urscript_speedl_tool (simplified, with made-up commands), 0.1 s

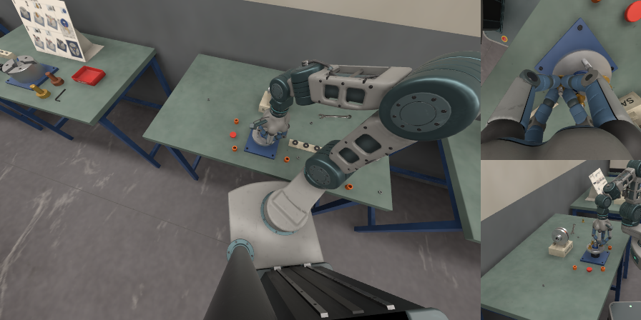R 128 581 375, 0 100 0, 30 0 95, 8, tips 0 -14 157, 14 0 157, 0 13 157, -13 0 157. Base. Camera 684, 0 91 42, 100 0 0

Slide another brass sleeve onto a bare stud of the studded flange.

speedl(in_tool([0.000, 0.000, 0.000, 0.00, 0.00, 0.00]), a=5)
rq_move(235)
set_thumb([0.000, -0.027, 0.000])
set_index([0.027, 0.000, 0.001])
set_middle([0.000, 0.018, 0.000])
set_ring([-0.019, 0.000, 0.000])
set_base([0.000, 0.000, 0.00])
